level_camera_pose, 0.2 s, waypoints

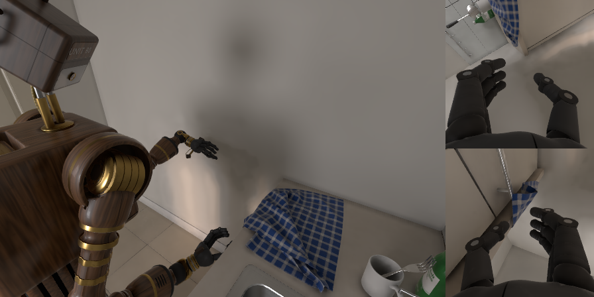R 5 730 616, 85 -31 43, -47 -8 88, 36, tips 0 -28 145, 23 26 147, 0 26 147, -23 25 147. L -58 562 1033, 84 28 -46, 4 82 57, 49, tips 0 34 145, 23 -33 147, 0 -32 147, -23 -33 147. Camera 1569, -1 45 89, 100 2 0
R501683404585469543453492588036t500500500i500500500m500500500r500500500 L485640508584528454504582557049t500500500i500500500m500500500r500500500

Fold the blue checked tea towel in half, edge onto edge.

R503682404584469545451492587032t500503500i500497500m500497500r500498500
